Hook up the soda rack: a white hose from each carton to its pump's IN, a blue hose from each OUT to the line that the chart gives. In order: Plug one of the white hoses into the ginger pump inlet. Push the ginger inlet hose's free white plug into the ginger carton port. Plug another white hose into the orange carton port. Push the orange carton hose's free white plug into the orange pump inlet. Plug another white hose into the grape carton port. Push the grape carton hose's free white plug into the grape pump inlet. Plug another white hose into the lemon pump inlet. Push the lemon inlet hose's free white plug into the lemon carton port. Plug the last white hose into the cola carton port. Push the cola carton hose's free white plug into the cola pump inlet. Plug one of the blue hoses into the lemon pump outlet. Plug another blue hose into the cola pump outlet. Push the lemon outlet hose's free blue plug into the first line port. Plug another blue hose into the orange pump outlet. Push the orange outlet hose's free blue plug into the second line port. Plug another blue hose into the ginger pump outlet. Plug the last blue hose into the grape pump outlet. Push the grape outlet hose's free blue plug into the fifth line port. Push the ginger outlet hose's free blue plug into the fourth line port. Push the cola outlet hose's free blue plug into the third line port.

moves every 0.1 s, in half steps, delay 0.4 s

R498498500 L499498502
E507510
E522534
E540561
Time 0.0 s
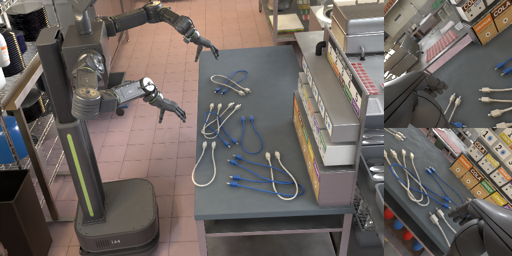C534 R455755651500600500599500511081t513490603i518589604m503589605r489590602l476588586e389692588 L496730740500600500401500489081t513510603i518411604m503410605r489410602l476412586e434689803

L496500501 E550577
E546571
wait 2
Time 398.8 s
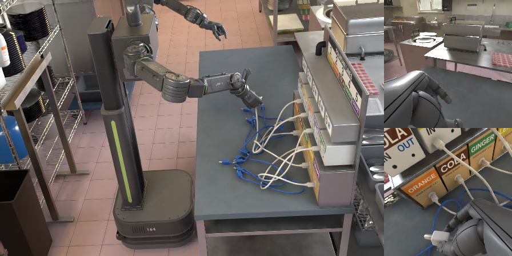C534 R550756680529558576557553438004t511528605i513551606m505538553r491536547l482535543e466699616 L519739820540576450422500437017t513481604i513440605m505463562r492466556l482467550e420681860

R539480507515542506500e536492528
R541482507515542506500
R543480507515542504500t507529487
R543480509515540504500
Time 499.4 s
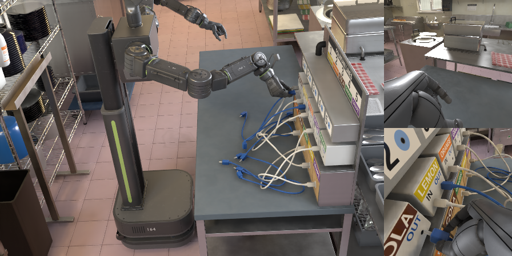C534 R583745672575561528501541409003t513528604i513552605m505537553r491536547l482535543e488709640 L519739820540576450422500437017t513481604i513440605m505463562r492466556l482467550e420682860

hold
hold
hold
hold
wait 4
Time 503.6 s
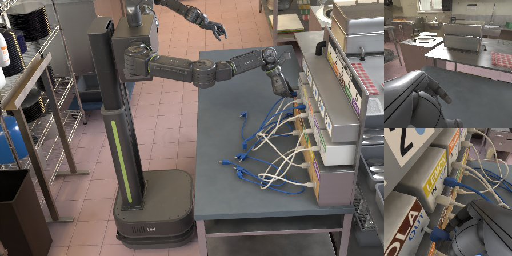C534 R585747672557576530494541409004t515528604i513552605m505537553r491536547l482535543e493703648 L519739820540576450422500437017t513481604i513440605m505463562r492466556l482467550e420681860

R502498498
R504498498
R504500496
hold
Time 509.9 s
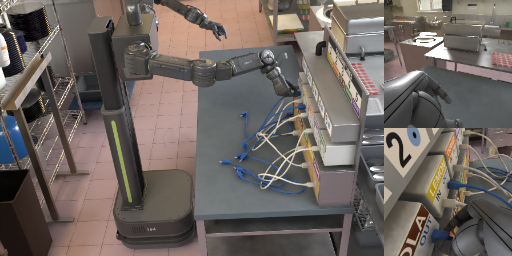C534 R589746672573564524494540409003t515529604i514552605m505537553r491536547l482535543e492701647 L519739820540576450422500437017t513481604i513440605m505463562r492466556l482467550e420681861

R496496498500500500500
hold
hold
hold
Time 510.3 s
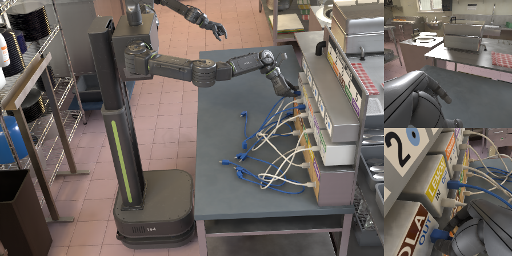C534 R589746672573564524494540409003t516529604i514552605m505537553r491536547l482535543e492701647 L519739820540576450422500437017t513481604i513440605m505463562r492466556l482467550e420681860

R492500497t502516495i502483494 L503502490
R488498497t500503499i500497499 L508506481
R477492495t500499500i500501500 L512512468500498498500
R463482492t500499500i501502500 L517516458498496498500
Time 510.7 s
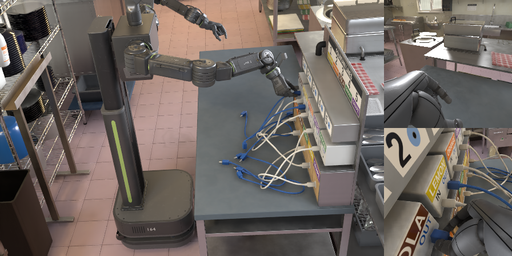C534 R589746672573564524494540409003t515529604i514552605m505537553r491536547l482535543e492701647 L519739820540576450422500437017t513481604i513440605m505463562r492466556l482467550e420681860

R441480491502494500500t500499500i501502500 L518518450
R418486491504486502500t500498500 L520518447498496498500
R405496497506476501500t499494500i500503500m500499503r500498502l500498502e444494416 L520518447
R399504500508470503500t498495500i499502500m500500505r500497503l500499502 L522520447500496498500
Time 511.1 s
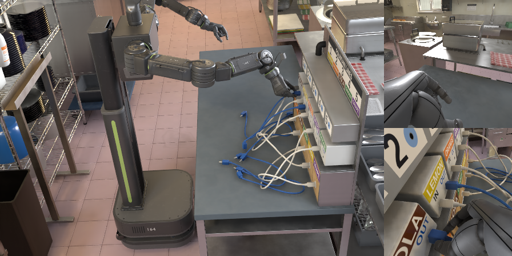C534 R587746672573564524494540409006t516527605i513554605m505537553r491536547l482535543e492701646 L521740817541576450422500437017t513481604i513440605m505463562r492466556l482467550e422683861

R398508504506464501500t498496500m500500505r500499505l501498505 L522520445500496498500
R402514506506460501500i499501500m500500505r500500504l501499503 L521522443498496498500
R410516507502458500500m500500502r500500503l500500502 L522520445498496498500
R420518507500458498500t499500500m500500502l500500501 L524518447498496498500
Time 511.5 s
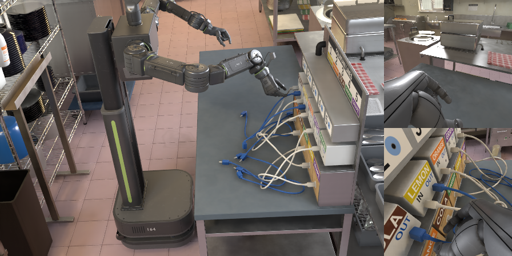C534 R575743671571564530501542409011t515523605i514556605m505537555r492535548l482534544e486700636 L525743809542575449424500436017t513481604i513440605m505463562r492466556l482467550e429693862

R433520510496458496500m500500502r500500502l500500501 L524518445498496498500
R445522513491458493500l500500501 L526520445500496496500
R449524514489460493500m500500502r500500502l500500501e462502472 L525522443500496496500
R451524514489460491500l500500501 L526522445500496498500
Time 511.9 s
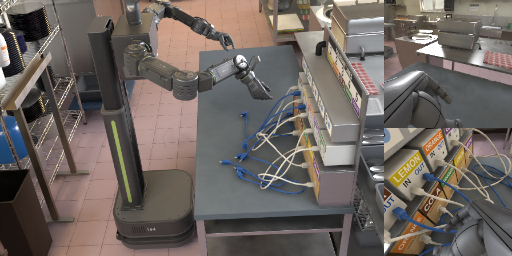C534 R558746673562563547522544413014t513521605i513558605m505537560r492534553l482533547e472701621 L529747799544574450425500434017t513481604i513440605m505463562r492466556l482467550e440706860

R451524514489460491500l501499502 L526520447498496498500
R453524514489460489500 L526518447498496498500
R453522516487460489500l500500501 L524520447498496498500
R453520516487460489500 L524522447498496498500t500499500i500501500
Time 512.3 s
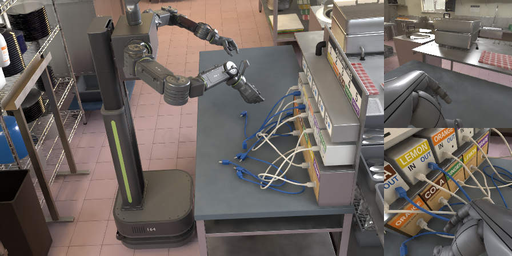C534 R551749675554563556540539417014t513521605i513558605m505536562r492534555l482533549e467702617 L533750791546574450426500432017t513481604i513440605m505463562r492466556l482467550e446715856

R454520518487460489500 L524522447498496498500e543542455
R454520518489460489500 L524520449498496496500
R453522516489460491500 L522520449
R455522513489460491500 L522520449498496498500
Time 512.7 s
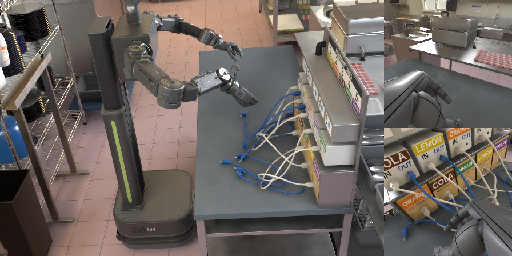C534 R543753677545565562559530426014t513521605i513558605m505537562r492534555l482533550e461703613 L537753783547573450428500431017t513481604i513440605m505463562r492466556l482467550e454725850

R459520513489462491500 L523520453500496498500
R465516512489466491500 L521516457500496498500
R471514509491474493500 L516512466
R477510509493480495500 L511508475
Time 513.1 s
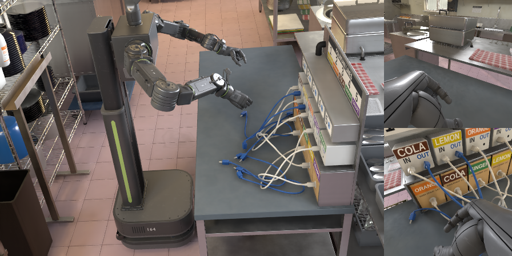C534 R536757680534567566576522439014t513521605i513558605m505537562r492534555l482533550e456703611 L542757775549572450429500429016t513481604i513441605m505463562r492466556l482467550e460731843

L506504483
R490502503
hold
hold
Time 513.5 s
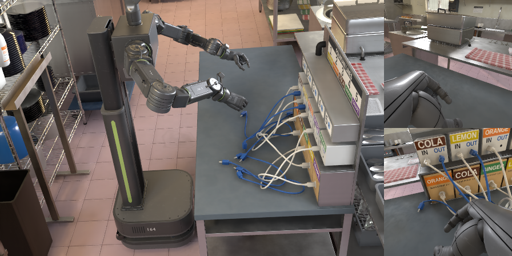C534 R531760681525569567586515452014t513521605i513558605m505537562r492534555l482533550e452704609 L545760768551571451430500428016t513480604i513441605m505463562r492466556l482467550e465737836

hold
hold
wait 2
R498498502
hold
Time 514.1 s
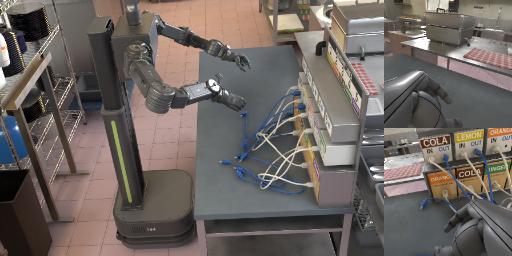C534 R529760682523570568588514455014t513521605i513558605m505537562r492534555l482533550e451704609 L546760766551571451431500428016t513480604i513441605m505463562r492466556l482467550e467738834

hold
B500496500
B500485500
B500470501
R499500490 B500457501
B500449500
L497498494500498500500 B500448500
R498498502 B500452500
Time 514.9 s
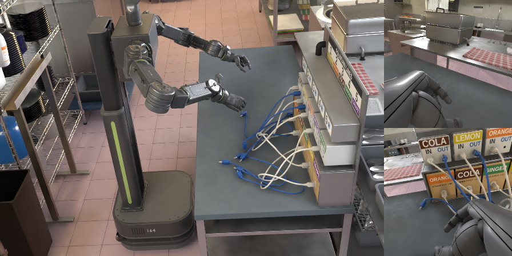C534 R529760678523570567588514455014t513521605i513558605m505537562r492534555l482533550e451704603 L546760762551571451431500428016t513480604i513441605m505463562r492466556l482467550e466738828

B500462501
B500477500
hold
hold
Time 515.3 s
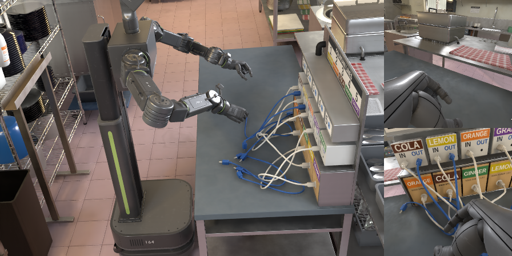C534 R529760654523570568588514455014t513521605i513558605m505537562r492534555l482533550e451704582 L545760739551571452431500428016t513480604i513441605m505463562r492466556l482467550e466738807

hold
hold
hold
hold
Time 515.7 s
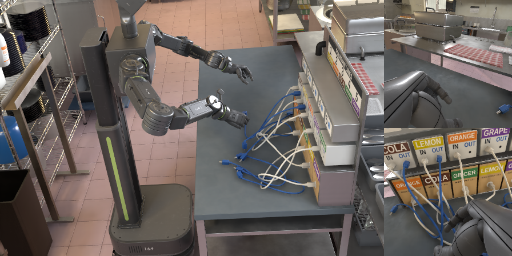C534 R529760649523570568588514455014t513521605i513558605m505537562r492534555l482533550e451704576 L545760734551571452431500427016t513480604i513441605m505463562r492466556l482467550e465738801

L498498500
hold
hold
hold
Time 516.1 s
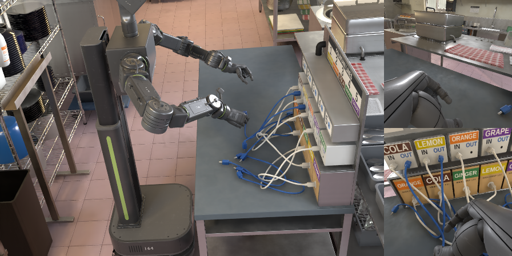C534 R529760649523570568588514455014t513521605i513558605m505537562r492534555l482533550e451704576 L545760734551571452431500427016t513480604i513441605m505463562r492466556l482467550e466738801

hold
L513506492
L530516484500498500500
L553526472500496500500
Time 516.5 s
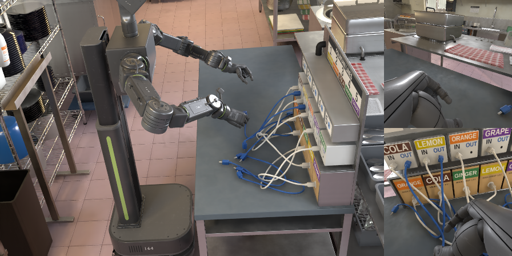C534 R529760649523570568588514455014t513521605i513558605m505537562r492534555l482533550e451704576 L545760734551571451431500427016t513480604i513441605m505463562r492466556l482467550e466738801

L570532460500494500500
L579536451500494500500
L582538444500494498500e552514413
L582540442500494498500
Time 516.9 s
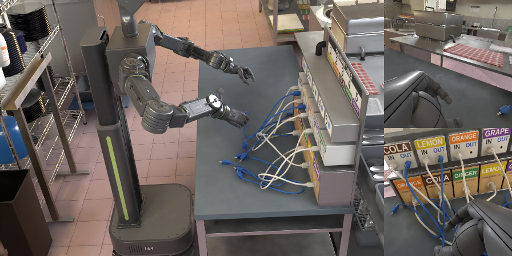C534 R529760649523570568588514455014t513521605i513558605m505537562r492534555l482533550e451704576 L548762732551571452432500427016t513480604i513441605m505463562r492466556l482467550e467739800

L584542444500494498500
L582546442500494500500
L582548442500494500500
L575546449
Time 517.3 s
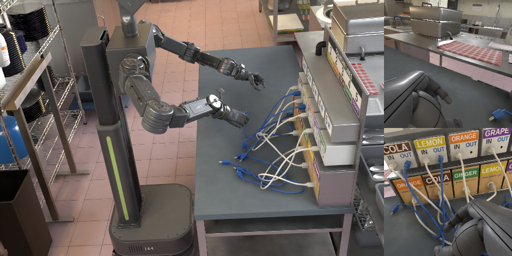C534 R529760649523570568588514455014t513521605i513558605m505537562r492534555l482533550e451704576 L561768725553571453434500425016t513480604i513441605m505463562r492466556l482467550e474742788

L566544458500496498500
L549538470500496498500
L534532478
L516520486
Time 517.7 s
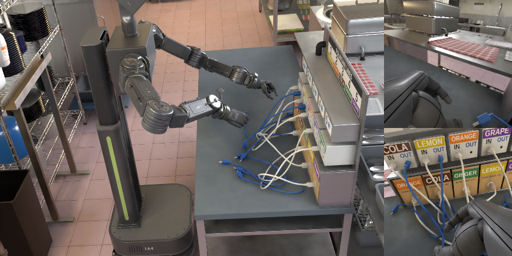C534 R529760649523570568588514455014t513521605i513558605m505537562r492534555l482533550e451704576 L574775715554571455436499423016t513480604i513441605m505463562r492466556l482467550e481743773

hold
hold
hold
hold
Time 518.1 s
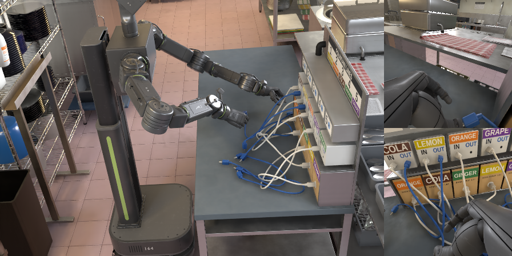C534 R529760649523570568588514455014t513521605i513558605m505537562r492534555l482533550e451704576 L583782710555571456437500422016t513480604i513441605m505463562r492466556l482467550e485742760

L504502498500502500500e505506493
L507506495i500501500
L515512488500506500500
L520516486500506500500
L522522483500506500500
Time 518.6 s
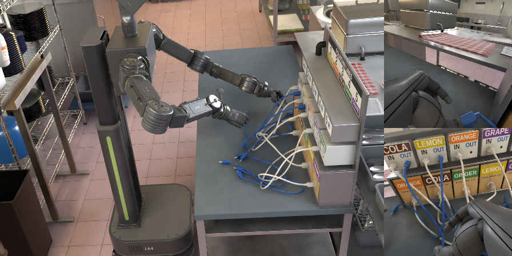C534 R529760649523570568588514455014t513521605i513558605m505537562r492534555l482533550e451704576 L583783709555571456438500422016t513480604i513441605m505463562r492466556l482467550e485742757

L520526484500506500500
L516528486
L513526488
L509520491
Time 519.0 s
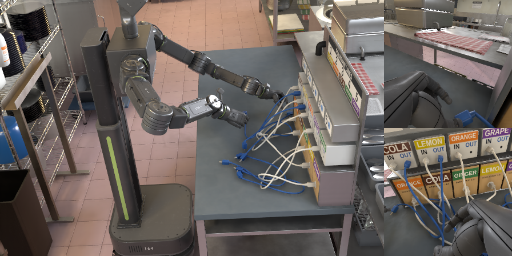C534 R529760649523570568588514455014t513521605i513558605m505537562r492534555l482533550e450705576 L586785707554571454435500424016t513480604i513442605m505463562r492466556l482467550e486742754

L505514495
L502508498
L498504500
hold
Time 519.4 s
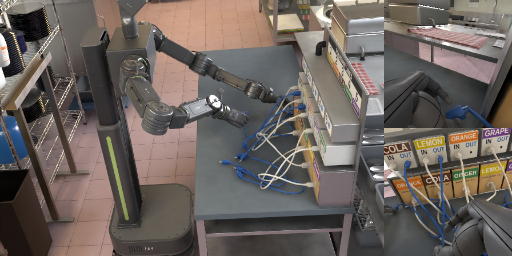C534 R529760649523570568588514455014t513521605i513558605m505537562r492534555l482533550e450705576 L589790705553571453434500425015t513480604i513442605m505463562r492466556l482467550e488740747

hold
hold
hold
hold
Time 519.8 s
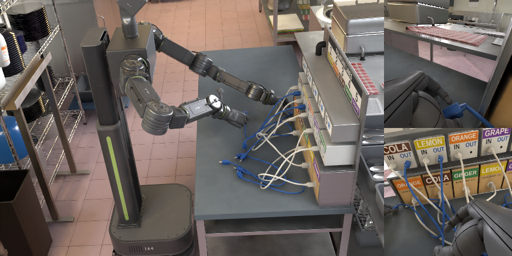C534 R529760649523570568588514455014t513521605i513558605m505537562r492534555l482533550e451705576 L590791704553571453434500425015t513480604i513442605m505463562r492466556l482467550e488739743

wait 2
Lt500495500i500505500
hold
Li500505500
Lt500496500i500506500
Li500506500
Lt499500500i500503500
Lt501490497i502511496m500500499r500500498l500500499
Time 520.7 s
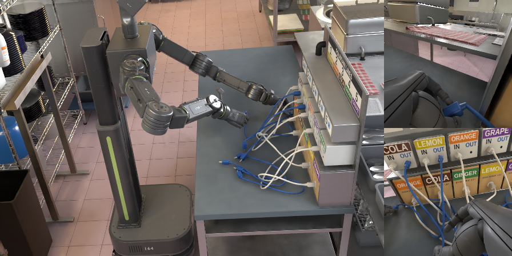C534 R529760649523570568588514455014t513521605i513558605m505537562r492534555l482533550e450705576 L590791704553571453434500425010t513477604i513446606m505463562r492466556l482467550e488739743

Lt502479492i504520491m500500497l500500498
L496498502t503472488i505525487r500500497
Lm500500497l501500498
Lt503472488i505526487m500500497r500500498l501499498
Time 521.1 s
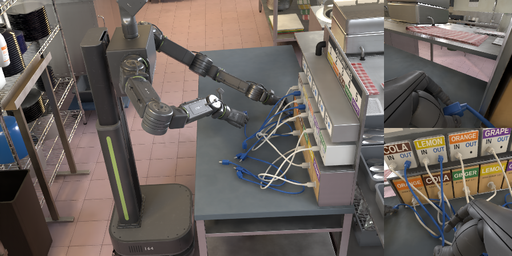C534 R529760649523570568588514455014t513521605i513558605m505537562r492534555l482533550e450705576 L590791704553571453434500425007t513476605i513449606m505463562r492466556l482467550e488739743

Lr500500498
Lm500500497r500500498l500500498
hold
Lt504473488m500500498r500500498l500500498
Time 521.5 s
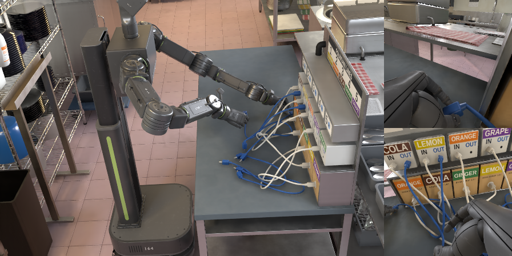C534 R529760649523570568588514455014t513521605i513558605m505537562r492534555l482533550e450705576 L590791704553571453434500425005t513474604i513451605m506463559r492466553l483467548e488739743

Lm500500498r500500498
hold
L495490505m500499498r500499498l500499499
L489480509500502500500
L482472516502506500500
L476468521504514502500
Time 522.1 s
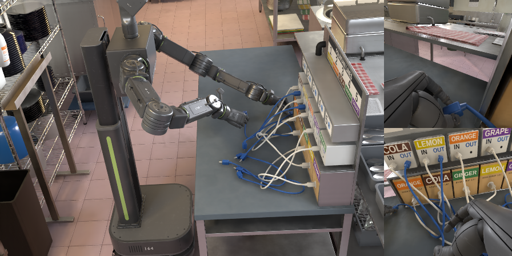C534 R529760649523570568588514455014t513521605i513558605m505537562r492534555l482533550e450705576 L590791704553571453434500425004t513474604i514450605m506463555r492466550l482467545e488739743

L472470521506524503500r499499499l500499499
L470478520509532505500
L468484520509536507500e497494577
L466490520511540507500
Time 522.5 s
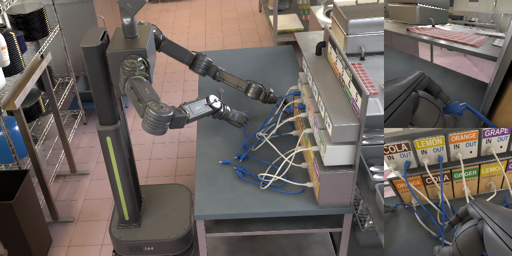C534 R529760649523570568588514455014t513521605i513558605m505537562r492534555l482533550e450705576 L588789705552571453433500426005t513474604i514450605m506462553r492465548l482466544e487741750

L466492520511542507500
L466492520511542507500
L466492518511542507500
L464494518513542507500
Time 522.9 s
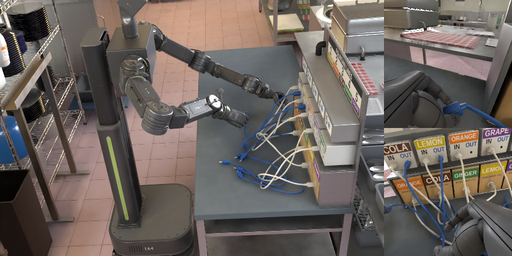C534 R529760649523570568588514455014t513521605i513558605m505537562r492534555l482533550e450705576 L584786708544574449423501436005t513473604i514450605m506462553r491464547l482465543e486742759

L464496518513542507500
L464500516513542507500
L465502514513542507500
L467504512513542505500e508464533
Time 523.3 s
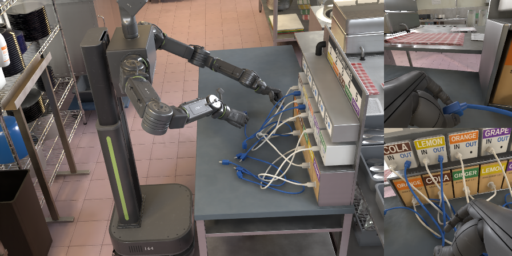C534 R529760649523570568588514455014t513521605i513558605m505537562r492534555l482533550e450705576 L579785711529579446411502455005t513473604i514450605m506462553r491464547l482465543e486739770

L465506508514542502500
L465506508514542502500
L462508504514540500500t505473488
L462510504514540500500
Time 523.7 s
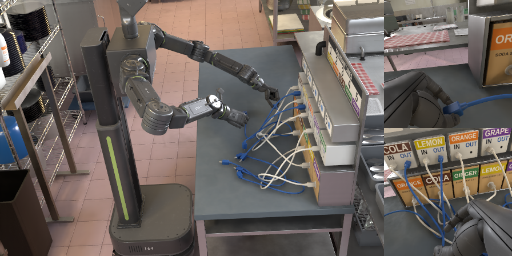C534 R529760649523570568588514455014t513521605i513558605m505537562r492534555l482533550e450705576 L573785713514584447403502476005t513473604i514450605m506462553r491464547l482465543e486736778

L464512502512538501500
L468514504512534501500
L474518503508526501500
L482520502
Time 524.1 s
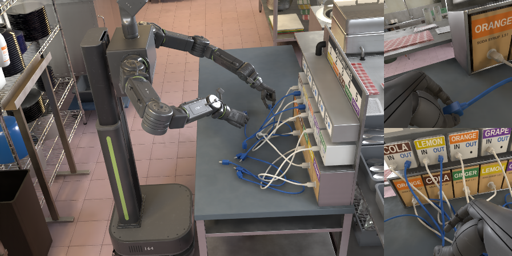C534 R529760649523570568588514455014t513521605i513558605m505537562r492534555l482533550e450705576 L567786714502588452400501498005t513473604i514450605m506462553r491464547l482465543e487731782

L488520501
hold
hold
L496500500502500500500
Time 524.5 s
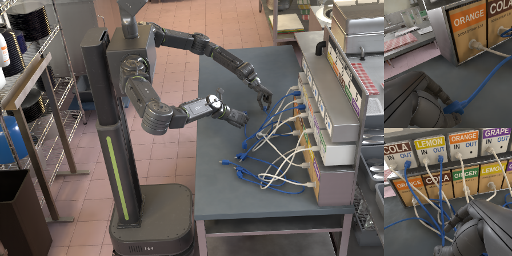C534 R529760649523570568588514455014t513521605i513558605m505537562r492534555l482533550e450705576 L562789715494591459402501517005t515473604i514450605m506462553r491464547l482465543e487729784

hold
hold
hold
Lt501473488i505526486
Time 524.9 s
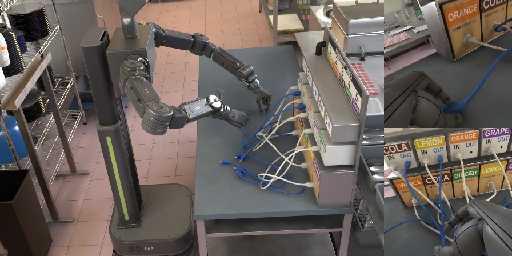C534 R529760649523570568588514455014t513521605i513558605m505537562r492534555l482533550e450705576 L561792715492591460402500520005t515473604i514450605m506462553r491464547l482465543e487729784

hold
hold
hold
hold
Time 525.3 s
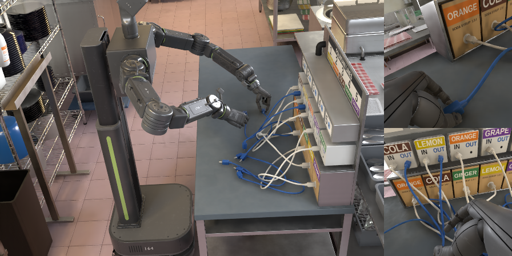C534 R529760649523570568588514455014t513521605i513558605m505537562r492534555l482533550e450705576 L561792715492592461402500520005t515473604i513450605m506462553r491464547l482465543e487729784

R501500512500498498500 Lt500478491i504522490
R505502526500496498500 L496496504t500491497i501509497
R511506543500494496500 L497482510t500501500i500499500
R515508557499492494500 L496466519498500500500
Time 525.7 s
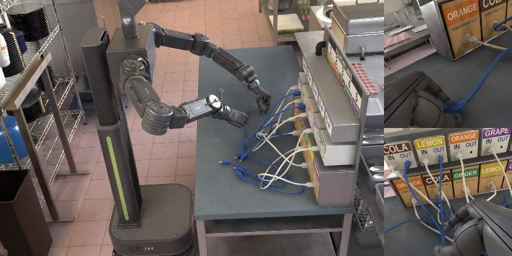C534 R529760649523570568588514455014t513521605i513558605m505537562r492534555l482533550e450705576 L561792715492592461402500520005t515474604i513451605m506462553r491464547l482465543e487729784

R516508567499490494500 L492448539496494500500
R514508571499490494500 L485436558492488501500t500501500i500500499e477468563
R516508571499490494500 L475432575486480500500t500504500i500497500
R518510570499490494500e557518540 L464432587482476500500t499503500i499496500m500500502r500500501l500500501
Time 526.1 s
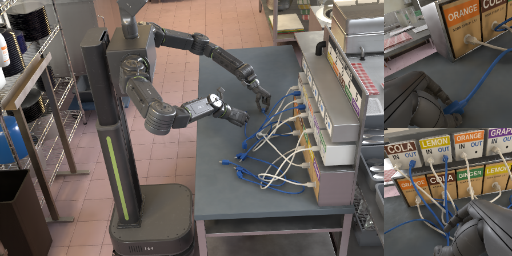C534 R530761653523570568589513457014t513521605i513558605m505537562r492534555l482533550e453706577 L560791715492592461402500520007t515475604i513449606m506462553r491464547l482465543e486729784

R524512568497490492500 L456436592480472500500t498506500i499493500m500501503l500502502
R526514565497490494500 L451442596478468501500t498503500i500495500m500501506r500502505l501502505
R527516563499490494500 L449446599478468501500t498501500i500497500m500501503r500501503l500501503
R529518559499490494500 L447448601478466501500t499500500i500499500m500502504r501502504
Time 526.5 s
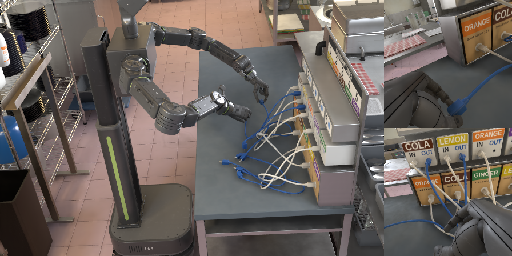C534 R533762664521569569592510462014t513521605i513558605m505537562r492534555l482533550e461709582 L559781724495590456401501513011t515478604i513446605m506462553r491464547l482465543e483725793

R533522557499492494500 L447444599478466501500m500500504r500501503l500500501
R536528554499492494500e546520551 L447442595480466500500m500500502
R540530554500492496500 L446440589482468500500m500500502r500500502l501501503
R544532551500492496500 L444440587484468500500m499500502l500500501
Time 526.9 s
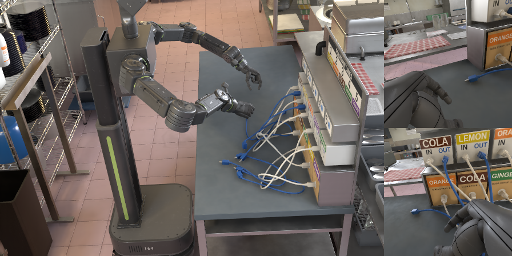C534 R537765674519569570594507468014t513521605i513558605m505537562r492534555l482533550e470712588 L552772739504584446400502496017t513481604i513441605m506463558r491466551l482466547e471722808

R546528549500492496500 L439440584488468497500l500500501
R546528549497492494500 L433440582490468497500m500499501l500500501
R544530549 L429438583492468497500r500500501
R542534549500494496500 L427438581492468497500
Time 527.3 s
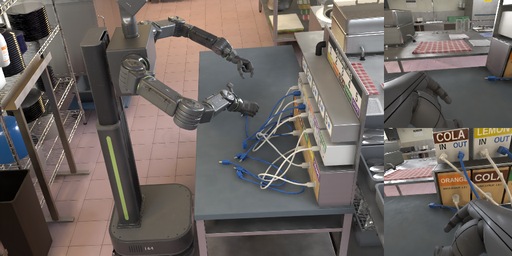C534 R544769683517569570596504472014t513521605i513558605m505537562r492534555l482533550e477716596 L544762754515578439403501477016t513481604i513440605m506464561r492467555l482467549e457717819

R538534548500494496500 L429438579492468497500
R534534548500494496500 L430438577492468497500
R527534545 L438442570494470499500
R523534540 L443446563494474499500
